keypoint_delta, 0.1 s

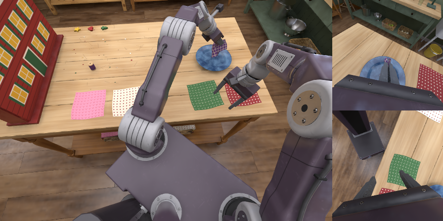R 249 576 340, -17 98 5, -64 -15 75, 80. L 287 576 687, 61 75 27, 41 0 -91, 3. Camera 698, 0 90 44, 100 0 0

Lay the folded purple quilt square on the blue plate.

R517491503448500509481481516 L469474475506498481514498474
